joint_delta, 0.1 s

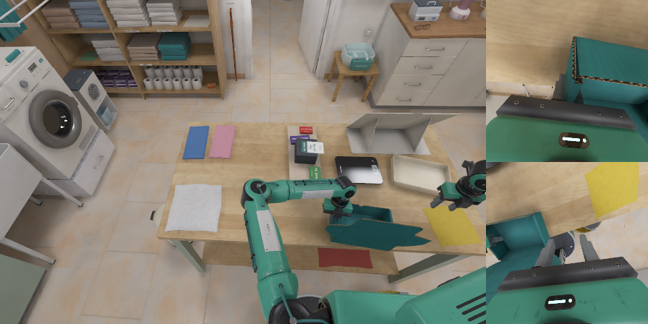R joints 83 66 -68 119 95 -105 62, 483 -333 1142, 0 0 -100, -14 -99 0, 50. L joints 82 17 -101 93 100 -85 68, 487 8 929, -33 5 -94, -12 -99 -1, 9. Torso joints 707. Base. Camera 53 326 1988, 58 8 -81, 7 -100 -5

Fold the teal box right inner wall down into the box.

L509538508533509494509493
